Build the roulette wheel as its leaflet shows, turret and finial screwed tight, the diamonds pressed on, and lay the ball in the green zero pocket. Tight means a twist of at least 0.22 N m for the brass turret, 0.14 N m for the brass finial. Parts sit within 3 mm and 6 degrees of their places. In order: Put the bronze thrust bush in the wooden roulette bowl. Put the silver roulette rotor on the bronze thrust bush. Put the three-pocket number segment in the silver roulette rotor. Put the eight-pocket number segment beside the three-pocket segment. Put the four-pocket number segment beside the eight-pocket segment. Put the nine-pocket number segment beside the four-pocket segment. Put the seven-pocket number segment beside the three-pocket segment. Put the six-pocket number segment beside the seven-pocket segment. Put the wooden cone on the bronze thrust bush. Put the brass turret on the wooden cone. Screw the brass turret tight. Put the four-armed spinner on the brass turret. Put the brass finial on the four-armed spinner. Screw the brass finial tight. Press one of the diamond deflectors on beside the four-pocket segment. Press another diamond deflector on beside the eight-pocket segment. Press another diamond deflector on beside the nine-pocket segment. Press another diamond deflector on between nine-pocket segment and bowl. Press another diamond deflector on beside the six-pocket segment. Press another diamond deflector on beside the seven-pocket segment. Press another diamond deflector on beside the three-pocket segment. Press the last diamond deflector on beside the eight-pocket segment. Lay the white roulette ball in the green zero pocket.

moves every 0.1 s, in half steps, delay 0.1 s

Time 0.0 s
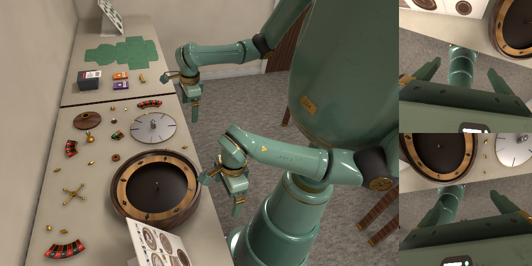C543 R494645435502600498471503596110e561596467 L524658351500600500468500595110e594599331

hold
L504496494500500504500
L509490484498498508500
L516482471493498514500
L522476457491498522500
L525472451491496525500
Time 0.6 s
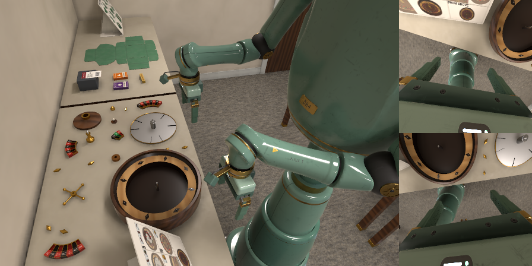C543 R494645435503600498471503596110e561596467 L526655347492600497467500594110e599601328

L525472449491496525500
L525472451491496525500
L525472451489496525500
L525470451489496525500e557494447
L525470451491496524500
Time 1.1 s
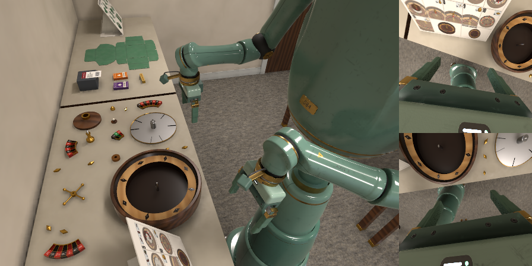C543 R494645435503600498471503596110e561596467 L532648335471595488463500593110e617603317

L525470449491496525500
L523470449491496525500
L520472457491498522500
L518478469493498516500
L511486481495498512500
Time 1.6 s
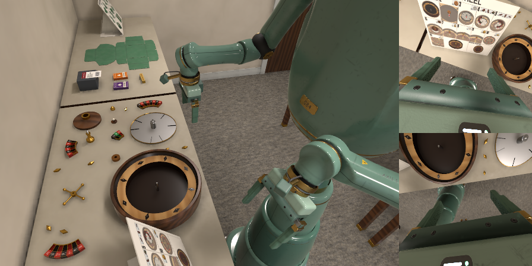C543 R494645435503600498471503596110e561596467 L539639321450584479460499592110e631599304

hold
hold
hold
hold
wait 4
L500500500 B500498501
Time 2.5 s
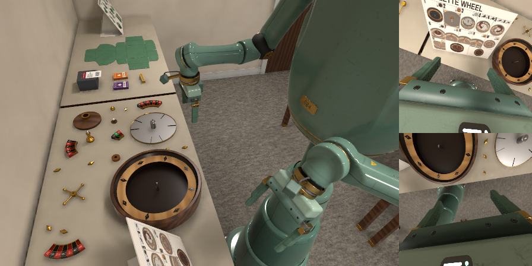C543 R494645435503600498471503596110e561596467 L540638320447582478460499592110e635597301

B501494504
B502488508
B504480511
B505474515
B506468519
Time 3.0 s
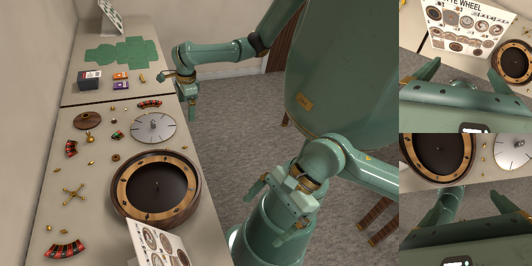C543 R490644437502600498469502595110e557596471 L539638323448582476457499590110e634597306

B507463522
B508458525
B508454527
B509452529
B510449531
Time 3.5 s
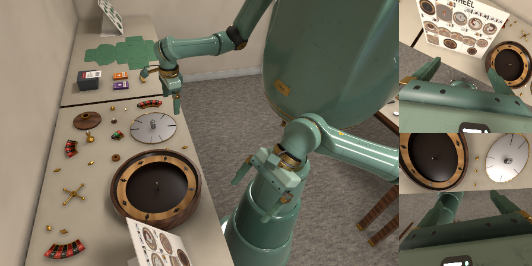C543 R474645446503600498460502592110e539596485 L533638337450582472449499586110e630597327

B510448531
B510448530
B510449530
R502498498 B510450530
B509452528
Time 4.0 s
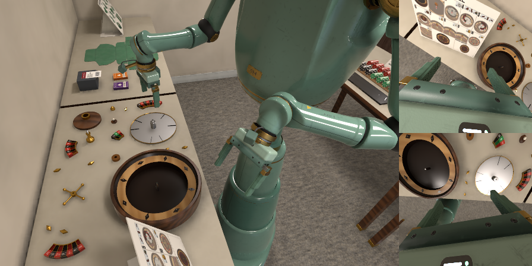C543 R453645455503600499450503587110e514596501 L525638354454582466440499580110e622597355

B508456526
B507461523
B506466520
B505472517
B504478513
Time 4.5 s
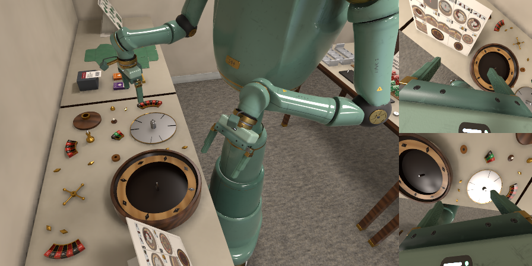C543 R438645460503600499443503582110e492597512 L517638365457582462433499575110e613597377

B503484509
B502491505
hold
hold
hold
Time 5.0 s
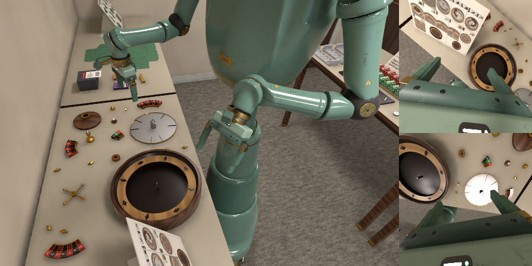C543 R432645462503600499441503580110e484597515 L514638369458582461431499572110e610597384

hold
hold
hold
hold
hold
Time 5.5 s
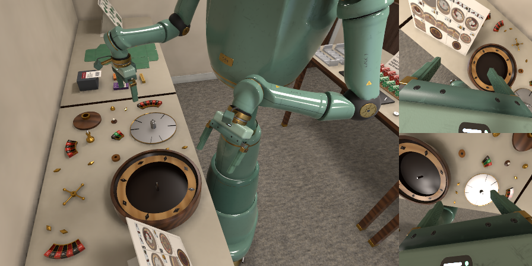C543 R432645462503600499441503580110e484597515 L514638369458582461431499573110e610597384

hold
hold
hold
R500504500 L500504500e500506508
R500512500e494508506 L500512500e501516524
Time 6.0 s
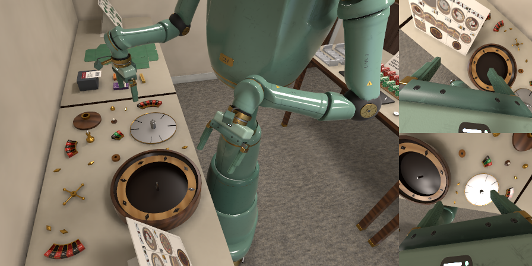C543 R432645461503600499441503580110e484597515 L514638369458582461431499573110e610597384

R502520500e489516509 L502520500e500528534
R500528502e489526509 L502528500e500538534
R500538500e489534509 L500538500e500546534
R500548500e490536507 L498546500e498548534
R500554500e492536508 L500554500e498546532
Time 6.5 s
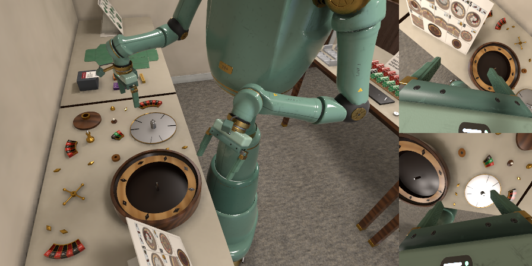C543 R433653461503600499441503580110e482602517 L514647369458582461431499573110e610605391

R500548500e494536506 L500548500e499544524
R500542500e494536506 L502542500e499542520
R500538500e494536506 L502540500e499542518
R500540502e494538506 L500542500e499544518
R500542502e494538506 L500542500e497544518
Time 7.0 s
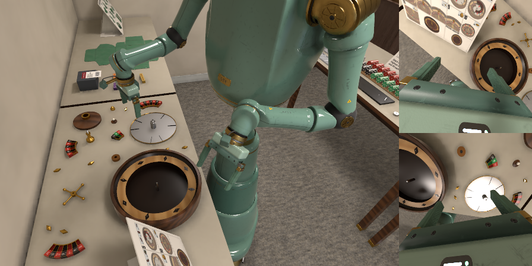C543 R432665461503600499441503580110e480612518 L514659369458582461431499573110e610617398

R502540500e494538506 L500540500e497542518
R502542500e494536506 L500540502e497542518
R500540500e494536504 L502538500e497542516
R500540500e494538504 L502540500e497542516
R500538500e494538506 L500540500e497542516
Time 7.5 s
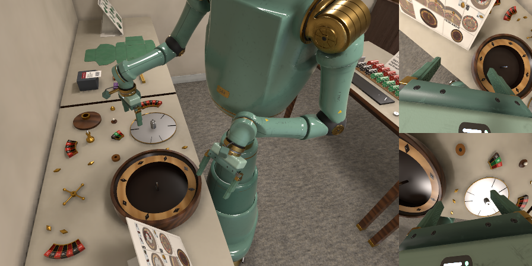C543 R432677462503600499441503580110e479622520 L515670369458582461431499573110e609629402

R500540500e492536506 L500540500e497542516
R500542500e492536506 L500542500e497542516
R500542500e492536506 L500542500e495542516
R500540500e492536506 L500540500e495542516
R500540500e492536506 L500540500e495542516
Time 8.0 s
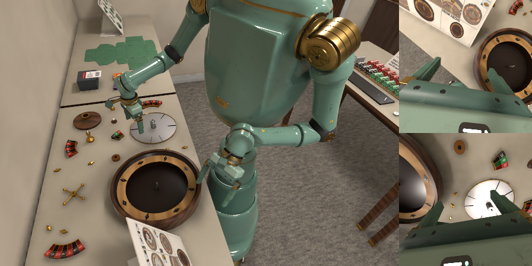C543 R432687462503600499441503580110e477632521 L514681369458582461431499573110e608641407

R500540500e492536506 L500542500e495542518
R500542500e492536506 L502542502e495540520
R502540500e490534505 L502540502e495540520
R502538500e488532507 L500538500e493540522
R500534500e485530509 L500534498e491540524
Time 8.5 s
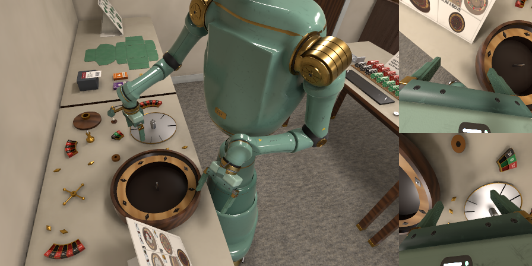C543 R433699461503600499441503580110e475642523 L515693369458582461431499573110e607652411

R500528500e483526509 L500526500e491538525
R500516500e483512509 L500516500e491524525
R500506500 Le491508522
hold
hold
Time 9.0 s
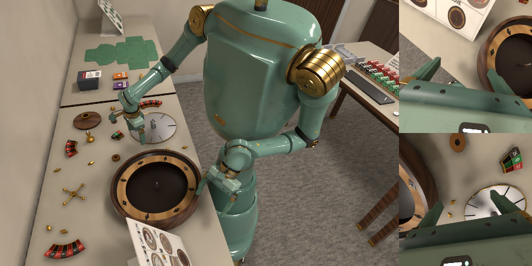C543 R432704461503600499441502580110e471647525 L514698369458582461431499573110e605659418

hold
L500502500
hold
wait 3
R496500498500500500460 L502498500500504500500
R492502494500500500460 L504496502500510500500
